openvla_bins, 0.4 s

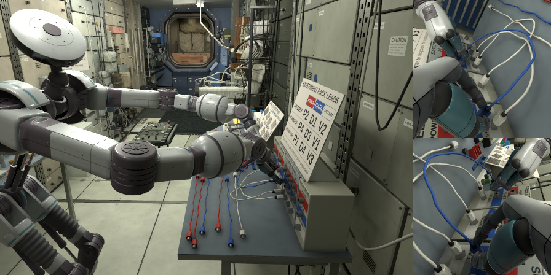R 296 167 1175, 66 73 19, 7 -32 94, 3, tips 25 41 153, 35 73 155, 9 56 79. L 286 103 1385, 53 80 27, 0 -32 95, 3, tips 20 -42 152, 26 -75 154, 9 -55 78. Base. Camera 653, -1 -95 -32

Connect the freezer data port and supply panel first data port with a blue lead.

128 128 128 128 128 128 0 130 129 128 128 128 128 128 128 128 128 128 128 128 128 128 0 129 128 128 128 128 128 128 128 128 128 128 128
